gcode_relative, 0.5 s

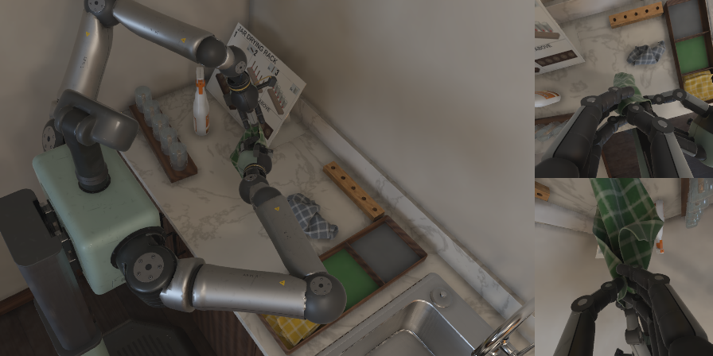R 519 30 1236, 56 75 -34, -80 60 1, 0, tips 0 -8 146, 23 -1 145, 0 10 149, -23 1 146. L 543 76 1285, 29 -10 -95, -33 -94 0, 0, tips 0 2 143, 23 5 144, 0 -12 149, -23 4 144. Base. Camera -118 -777 2320, 42 49 -76, 81 -58 8

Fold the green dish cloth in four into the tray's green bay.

T1 G91 G1 X0.0 Y0.0 Z0.0 A0.0 B0.0 C0.0 S0.0
T2 G91 G1 X0.1 Y5.6 Z2.0 A0.0 B0.0 C0.0 S34.1
T2 M100 (thumb) 0.0 34.2 5.3
T2 M100 (index) 0.0 -23.9 1.3
T2 M100 (middle) 0.0 -25.9 1.9
T2 M100 (ring) 0.0 -23.3 2.7
